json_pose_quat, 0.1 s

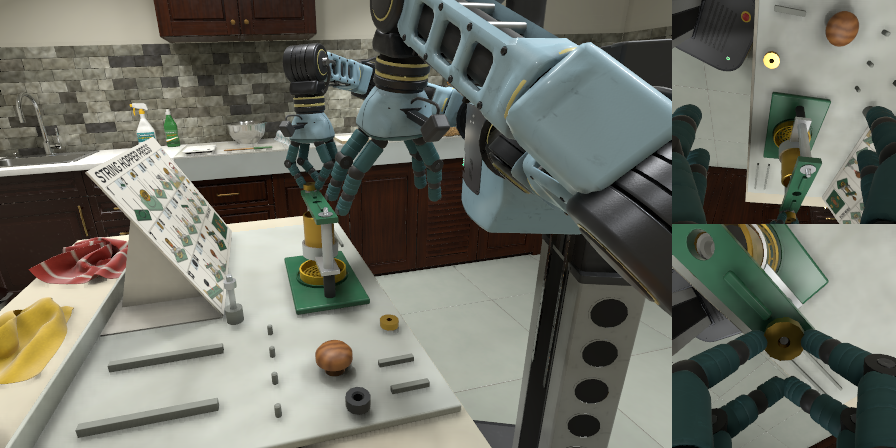R 420 0 194, -2 0 -100, 95 -32 -1, 22, tips 18 -19 130, 19 19 130, -19 5 126, -19 -5 125. L 262 258 242, 14 -21 -97, 85 53 1, 112, tips 18 66 131, 19 -66 131, -19 -67 131, -19 66 131. Base. Camera 229 754 377, 19 -92 -34, -98 -18 -4
{"right": {"position": [0.420, 0.000, 0.194], "rotation": [0.004, -0.812, -0.584, 0.006], "gripper": 0.022, "thumb": [0.018, -0.019, 0.130], "index": [0.019, 0.019, 0.130], "middle": [-0.019, 0.005, 0.126], "ring": [-0.019, -0.005, 0.125]}, "left": {"position": [0.262, 0.258, 0.242], "rotation": [0.111, 0.484, 0.866, -0.057], "gripper": 0.112, "thumb": [0.018, 0.066, 0.131], "index": [0.019, -0.066, 0.131], "middle": [-0.019, -0.067, 0.131], "ring": [-0.019, 0.066, 0.131]}, "base": [0.000, 0.000, 0.000]}

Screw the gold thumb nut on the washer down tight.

{"right": {"position": [0.418, 0.001, 0.194], "rotation": [0.004, -0.834, -0.552, 0.007], "gripper": 0.006, "thumb": [0.019, 0.003, 0.122], "index": [0.016, -0.015, 0.111], "middle": [-0.019, -0.012, 0.115], "ring": [-0.019, 0.012, 0.115]}, "left": {"position": [0.261, 0.259, 0.242], "thumb": [0.018, 0.066, 0.132], "middle": [-0.019, -0.066, 0.131]}}
